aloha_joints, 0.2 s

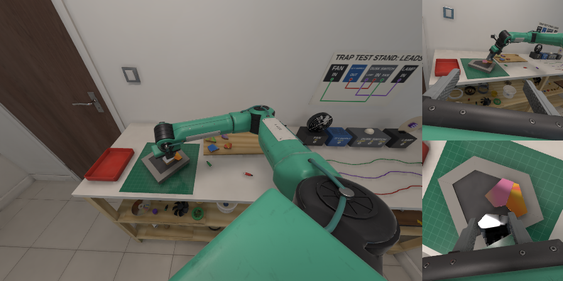R joints 78 41 -87 109 -124 82 77, 622 -166 943, 41 -3 -91, -11 -99 -1, 52. L joints -12 34 51 125 127 -87 137, 364 393 1134, 43 -90 -7, -90 -43 2, 110. Torso joints 653. Base. Head -37 41. Camera 121 -50 1452, 60 -46 -66, -61 -79 0
[-0.202, 0.601, 0.890, 2.183, 2.215, -1.514, 2.387, 1.00, 1.355, 0.713, -1.513, 1.911, -2.168, 1.425, 1.343, 0.47, 0.653, 0.000, 0.000, 0.000, -0.653, 0.714]

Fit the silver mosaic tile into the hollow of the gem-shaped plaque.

[-0.203, 0.599, 0.891, 2.185, 2.216, -1.514, 2.388, 1.00, 1.331, 0.619, -1.529, 1.857, -2.225, 1.454, 1.426, 0.38, 0.653, 0.000, 0.000, 0.000, -0.653, 0.714]
